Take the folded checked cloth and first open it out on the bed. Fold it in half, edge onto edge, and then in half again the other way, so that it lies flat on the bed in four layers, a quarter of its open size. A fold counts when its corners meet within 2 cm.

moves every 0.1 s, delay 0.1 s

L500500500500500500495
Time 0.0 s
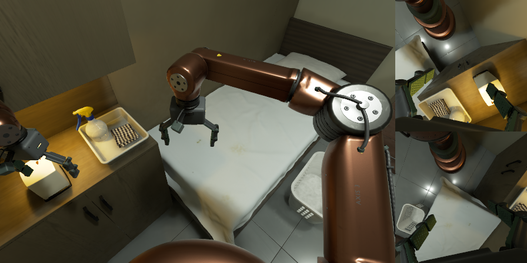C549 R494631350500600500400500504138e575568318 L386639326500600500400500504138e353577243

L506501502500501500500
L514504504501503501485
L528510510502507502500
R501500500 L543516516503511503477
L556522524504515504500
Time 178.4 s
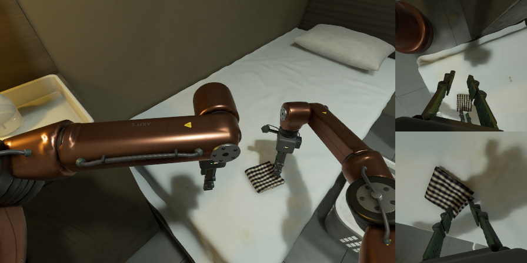C549 R585681355504598480534517592049e593601283 L507627316498600500487500599038e425564284

R500514499
R500513500
R500509500500500500497
hold
R500502500501496500500
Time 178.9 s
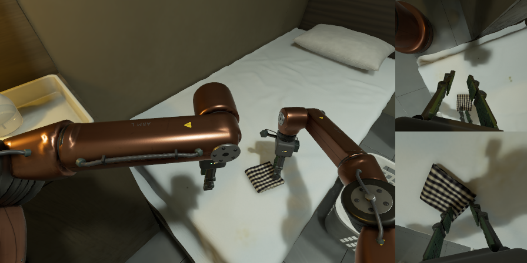C549 R585686355504598480532518593046e592604284 L507627316498600500487500599038e425564284

R499501500501492499508
R499500501502490499500
R499500501502489499512
R499500501502489500500
R498499501502490500505
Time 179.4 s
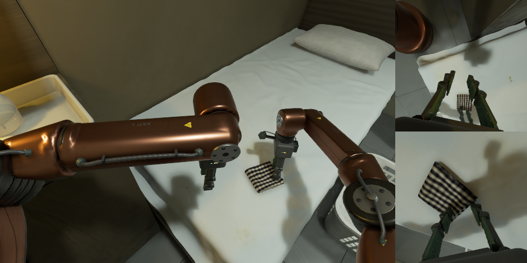C549 R585686355507598482523516596058e594602283 L507627316498600500487500599038e425564284

R498499501502491500500
R498499501502492500500
R499499500502494500500
hold
R500496499
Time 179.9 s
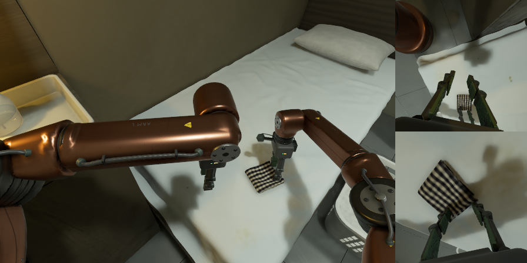C549 R585686356509599486512513598062e595600282 L507627316498600500487500599038e425564284

R500491500
R501486500
R501481500e499487499
R500479501500503500500
R499478502501506499500
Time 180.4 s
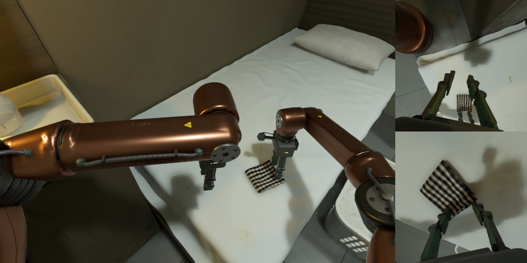C549 R585682356509599486511513599062e595596282 L507627316498600500487500599038e425564284

R497479503502512499500
R496479505503517499500
R495478506504521499500
R494478507504523499503
R494478507505525499500
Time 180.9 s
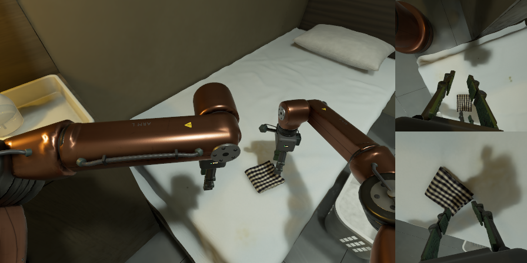C549 R584674358508599488530509595062e595592282 L507628316498600500487500599038e425564284

R494478507505525499500
R494478507504525499500
R494477508504525499500
R493477508504525500500
R493477507504525500500
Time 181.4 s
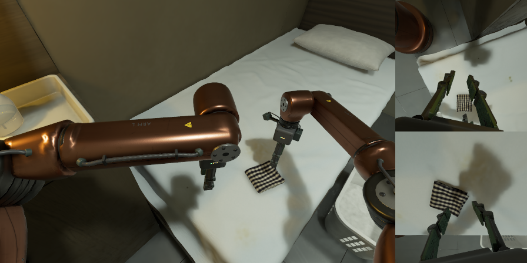C549 R581666361506599491560503580065e593588281 L507628316498600500487500599038e425564284

R493478507504525500503
R494477507504525500500
R493477508504525500500
R494478507503525500500
R493478507503525501500
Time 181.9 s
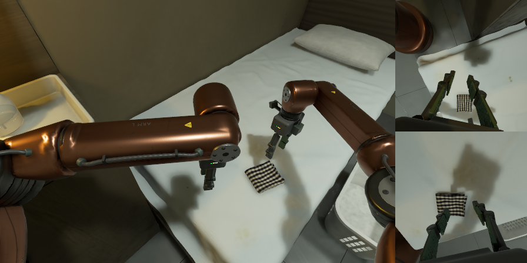C549 R579657364503600495584500555068e592585281 L507628316498600500487500599038e425564284

R493478507503525501500
R494478508503525501500
R494479507503524501500
R495482506502520501500
R496486504502515501500
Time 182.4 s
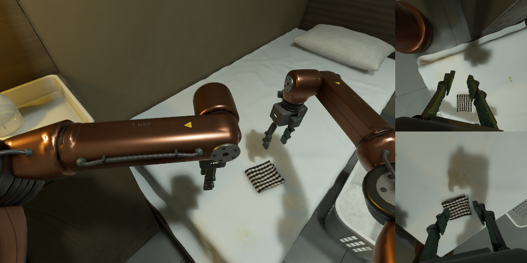C549 R577649367501600498597499524068e589583282 L507628316498600500487500599038e425564284

hold
R499495501501505500500
hold
hold
hold
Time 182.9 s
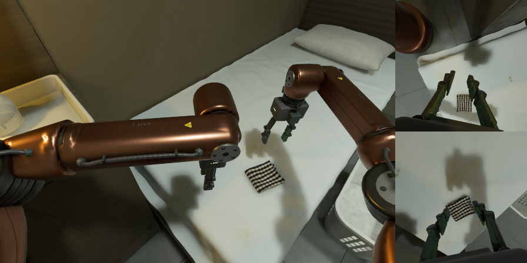C549 R576646368500600500599500513068e589582282 L507628316498600500487500599038e425564284

hold
R502509498499498503500
R504520497498496506497
R508538495497493511500
R511552493496491515494
R514562491496489519500
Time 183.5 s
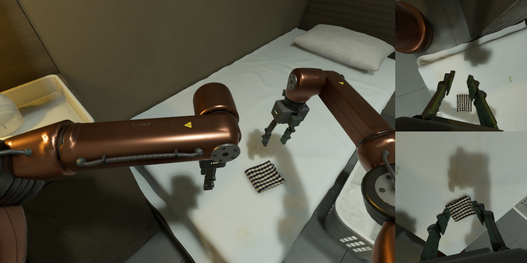C549 R577653367494600497598507518064e592589282 L507628316498600500487500599038e425564284

R515566490496489520500
R513560491497490518500
R510550493498492514500
R506537496
R503528497500497504497
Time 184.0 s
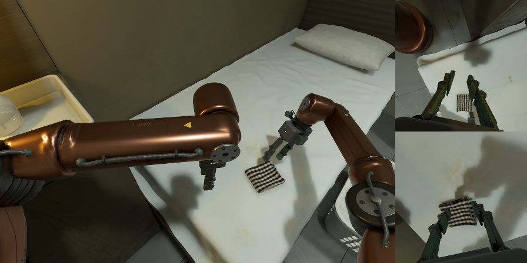C549 R582676364471595490591530529062e593610283 L507628316498600500487500599038e425564284

R501523498500499502497e495518502
R500520499e495514501
R498514499500500500500e499506500
R495507499e505498498
R492502497
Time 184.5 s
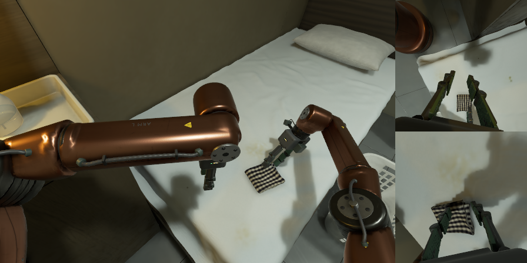C549 R582685363469594489589533531059e592615283 L507628316498600500487500599038e425564284

R491499497
R491499497
R491499497500500499500
R493500497502500495500
R494501497504500489500
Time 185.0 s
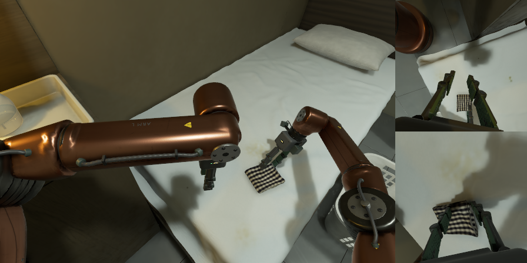C549 R579685362470595490590532531059e596610282 L507627316498600500487500599038e425564284

R496502498506500485500
R496502498506500484497
R498502499505499488500
R500501499502497494495
R502500499501496498500
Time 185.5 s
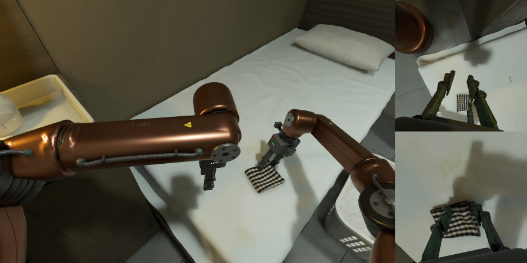C549 R577686362487599496593514533055e600601280 L507627316498600500487500599038e425564284

R503500500500495500500
hold
R502500500500498500505
R501499499
R502497500
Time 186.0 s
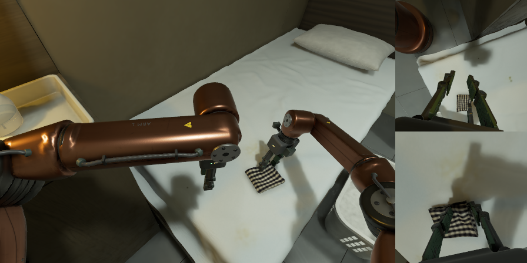C549 R578686362488599495592513537056e599601280 L507627316498600500487500599038e425564284

R501492500
R501487500500500499500
R500482500500501499500
R500478500500501499503
R499471502500503498500
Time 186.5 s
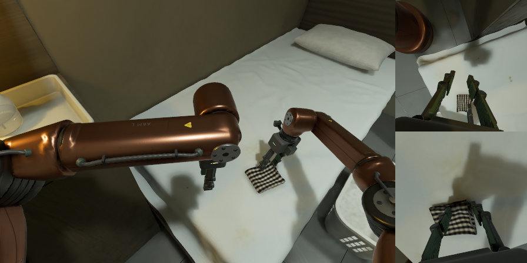C549 R579683362488599495592513537057e600598280 L507627316498600500487500599038e425564284

R498463505501506497507
R495450508501509495500
R494439510502512494504
R493433511502513493500
R494433511502514493500
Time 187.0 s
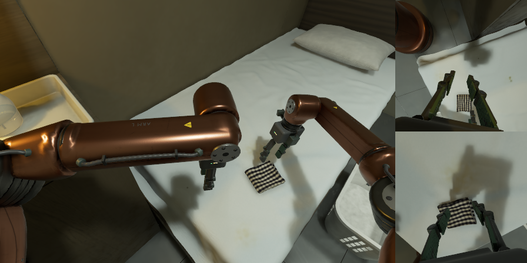C549 R577665364493600498596507527068e596588280 L507627316498600500487500599038e425564284

R495443510501512494500
R495456508501509495500
R497473505
R498486502501502499503
R499494500500501500500
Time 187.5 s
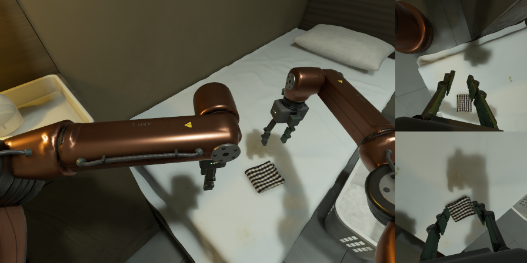C549 R576647368500600500599500514068e589582281 L507627316498600500487500599038e425564284

hold
hold
hold
hold
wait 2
R500507498500499499497
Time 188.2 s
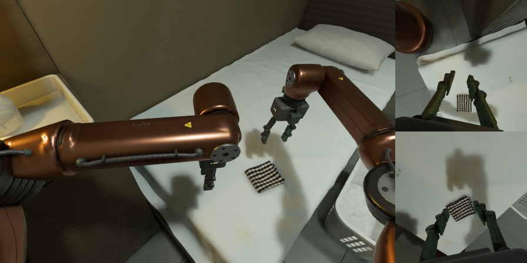C549 R575646368499600500599501514071e589582282 L507627316498600500487500599038e425564284

R499517496500498499500
R498533492500495499493e513503495
R497546489501493500489e519505494
R496556486501492499500
R496561484500491499496
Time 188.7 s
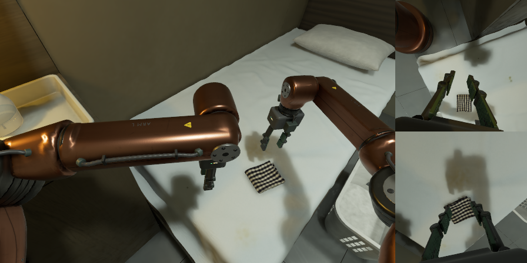C549 R575659365501600500598499520057e594584280 L507627316498600500487500599038e425564284

R496560485500492499500
R496554486500492500500
R497542490
R498530493500496500500
R499521496
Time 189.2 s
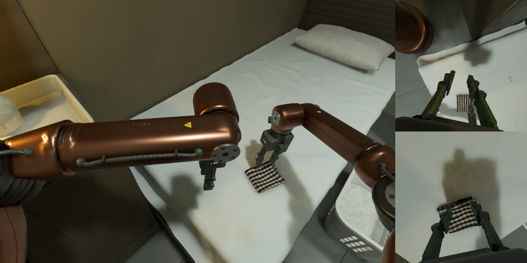C549 R573679360502600500596498529053e598590280 L507627316498600500487500599038e425564284

R499516498
R500514499
R499513499
R497508500
R495505499
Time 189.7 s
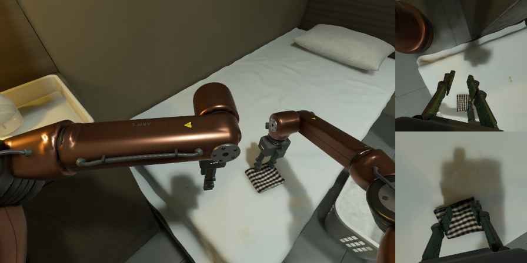C549 R573685360502600500595498530053e598593280 L507628316498600500487500599038e425564284

R493502499
R492501498
R491500498
R491500498
hold
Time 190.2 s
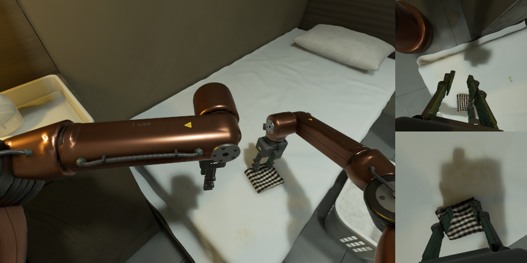C549 R570685360502600500595498530053e597593281 L507628316498600500487500599038e425564284

hold
R501500500
R504500500
R507500500
R508500500
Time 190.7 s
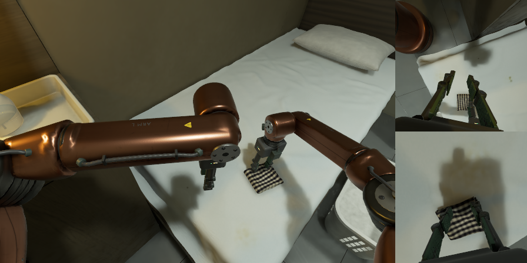C549 R570685360502600500595498530053e597593281 L507628316498600500487500599038e425564284

R509500500
R509500500
R507495500
R504490500
R502485501
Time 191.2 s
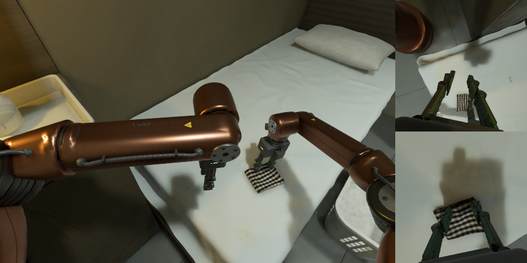C549 R573684359502600500595498530053e598593280 L507628316498600500487500599038e425564284

R500481501501501500503
R501473504501502500500e498485498
R501464506500504500507
R503451510500506501500
R503440514500508501508
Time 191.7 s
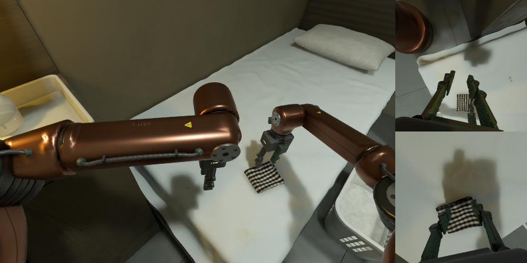C549 R574673362502600501596498527062e597588280 L507628316498600500487500599038e425564284

R505433516500510501500
R504432516500510501505
R504442513500508500500
R502455510500506500500
R502473506
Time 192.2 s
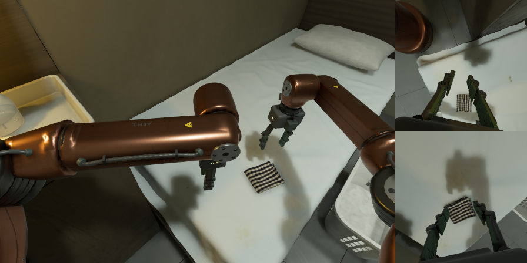C549 R576650367500600501599500515070e591582281 L507628316498600500487500599038e425564284

R501485503500502500500
hold
hold
hold
hold
R499508497500499500497
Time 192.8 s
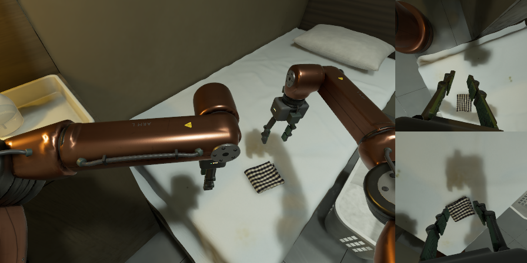C549 R576646368500600501599500513070e589582282 L507628316498600500487500599038e425564284

R498517495500498500493
R496533491500495499500
R495545488500493499494
R493556484500492499500e518510496
R493561483500491500494e516513498
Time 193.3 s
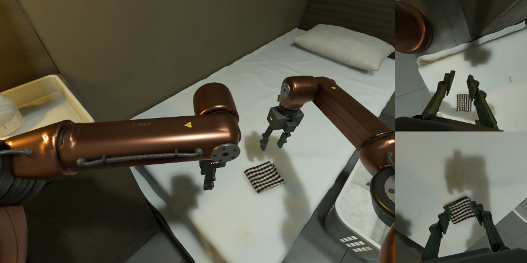C549 R574659365501600500598498520057e594584280 L507628316498600500487500599038e425564284

R494560483500492500500
R494554485500492500500
R496541488500494500500
R497530492
R498521496
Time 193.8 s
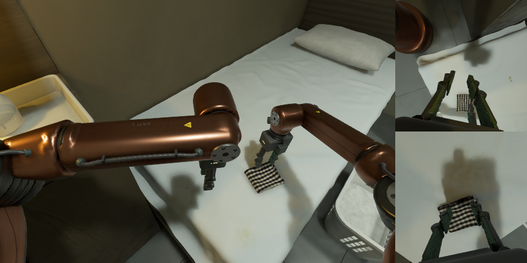C549 R572679359502600500596498529054e598589279 L507627316498600500487500599038e425564284

R499517497
R499514499
R500513499
R502509499500500500497
R504504499500500500496
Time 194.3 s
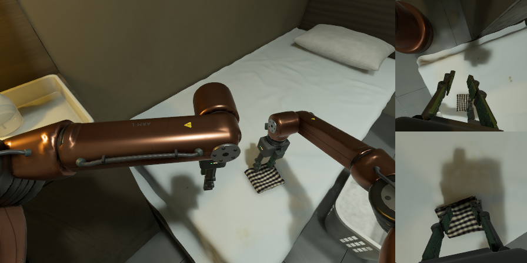C549 R572685359502600500596498530054e598592280 L507627316498600500487500599038e425564284

R505501499500500500508
R506500498
R506500498
R506500498
R505501499
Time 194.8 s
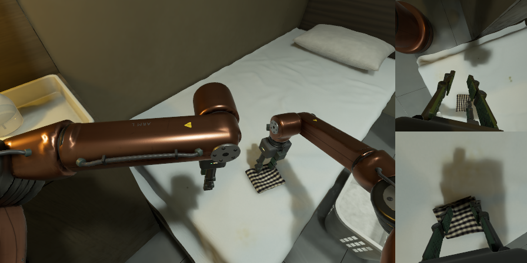C549 R574685358501600500596499529052e599592279 L507627316498600500487500599038e425564284

R503502499
R500502500
R497501501
R495501502
R494500502
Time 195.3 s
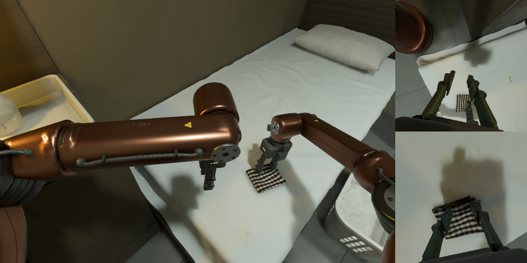C549 R574685359502600500596498529052e599593280 L507627316498600500487500599038e425564284

R495495502
R496489501
R498484501
R499481501500500500504
R500474503500502500500
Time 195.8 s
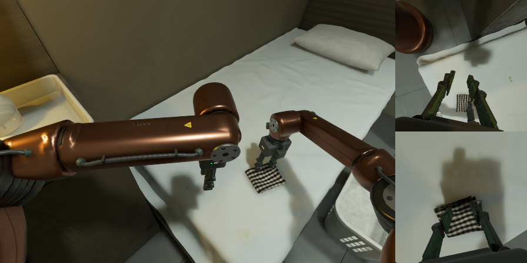C549 R573682359502600500596498530052e599591280 L507627316498600500487500599038e425564284

R501467506500503500510
R503453510500506501500
R504440514500508501507
R505432517500510501500
R504431517500510501504
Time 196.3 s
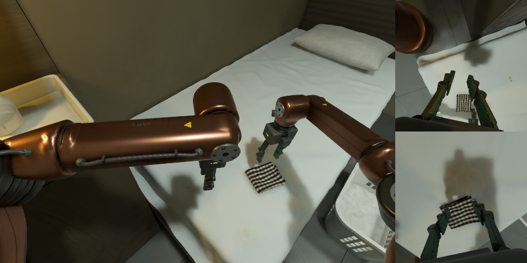C549 R574663363501600500598499522068e596585280 L507627316498600500487500599038e425564284

R504441514500509500500
R503454511500507500500
R502471506
hold
hold
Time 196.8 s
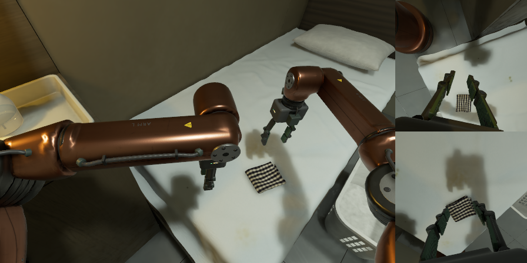C549 R576646367500600500599500513069e589582281 L507627316498600500487500599038e425564284

hold
hold
hold
R500507498500498500500
R499517495500497500493e508500497
R499533491500494500500e514502496
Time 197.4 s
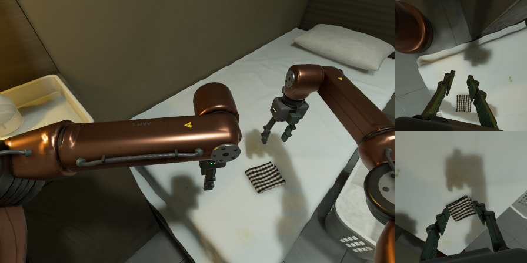C549 R576648367500600500599500514068e590582281 L507627316498600500487500599038e425564284

R498546486500492500488
R498556483500489499500
R498561481500488499494
R498559482500488500500
R497554484500490500500
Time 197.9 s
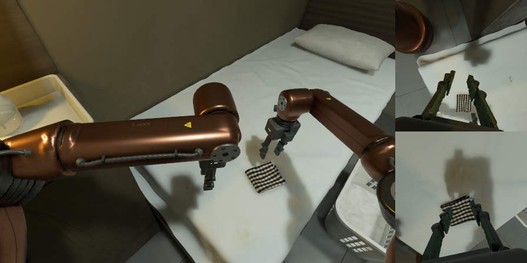C549 R575669361502600500596499528052e597586279 L507627316498600500487500599038e425564284

R498542488500493500500
R498531492501495500500
R499522495
R500517497
R500514498
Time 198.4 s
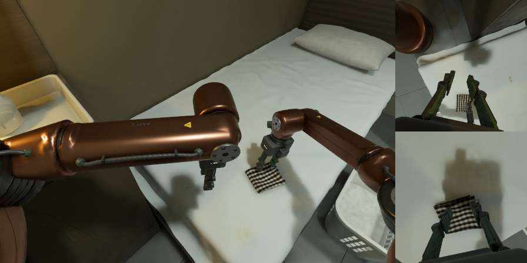C549 R574682358502600501594498534052e600590279 L507627316498600500487500599038e425564284

R500513499
R498509500500498500497
R496505501500496500508
R494502502500494500500
R493501502500493500500
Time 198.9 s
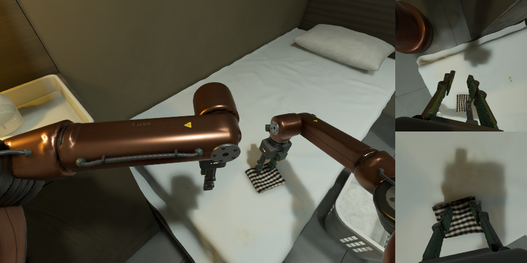C549 R573685358502600501593498537050e600593279 L507627316498600500487500599038e425564284

R493500502500492500500
R493500502500492500500
R493500502500493500500
R493501502500493500500
hold
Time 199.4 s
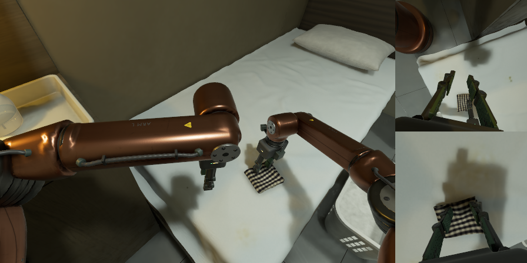C549 R571685359502600501589498546050e598593280 L507627316498600500487500599038e425564284

R497499500
R499495500
R499489500
R500484500
R500480501500501500504
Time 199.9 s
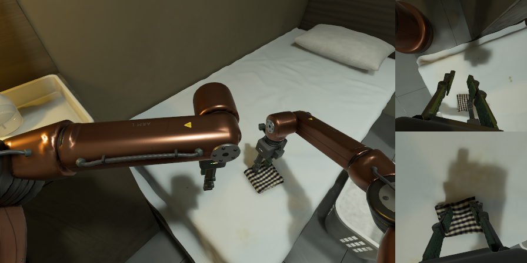C549 R570683359502600501587498549050e598592280 L507627316498600500487500599038e425564284

R502474503500504500500e497486499
R504466506500508501510
R507453510500513501500
R509441514500518501509
R511433516499521501500
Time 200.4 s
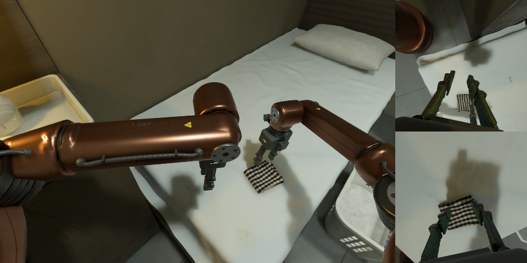C549 R572669362501600501593499538065e596586280 L507627316498600500487500599038e425564284

R511432517499522501505
R509441515499519500500
R507454511500514500500
R504472506500509499500
R502485503
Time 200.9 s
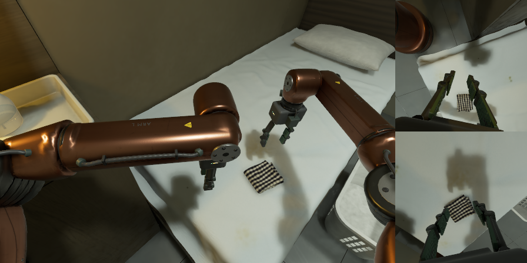C549 R576647368500600500599500515069e589582282 L507627316498600500487500599038e425564284

hold
hold
R500499500500500500500
hold
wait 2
R501504498500497500500
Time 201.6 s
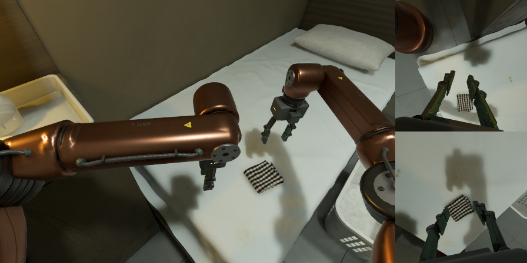C549 R576646368500600500599500513069e588582282 L507627316498600500487500599038e425564284

R502508496499493500495
R504515494497488500500
R505521492496484501492
R507525490495480501500
R507528489495478501496
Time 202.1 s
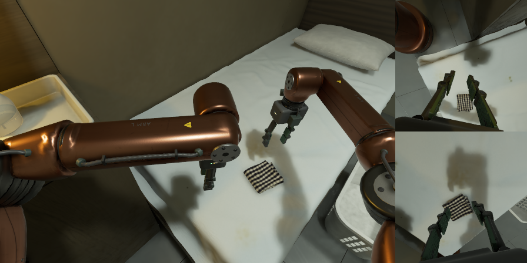C549 R577651366500600497597501526060e590585282 L507627316498600500487500599038e425564284

R508529489495477501500
R507530489495477502496
R508530488495477502500
R508530488495477503496
R508530488495477503500
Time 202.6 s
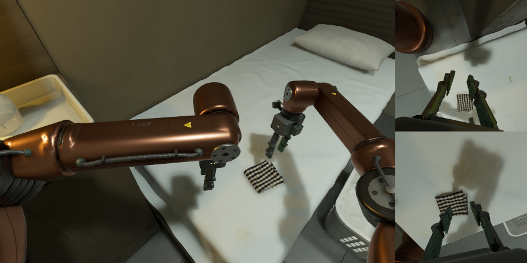C549 R580663362500599490584506554052e592591282 L507627316498600500487500599038e425564284

R507530489495477503496
R507530489495477503500
R507529489495477504497
R506527490495480504500
R505524491496483503500
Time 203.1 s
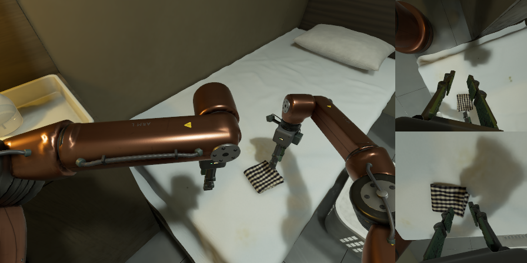C549 R583675358500599483563514577043e593599283 L507627316498600500487500599038e425564284

R503521493497488502500
R503517496498492501500
R502515497499495501500
R501514499
R500514499
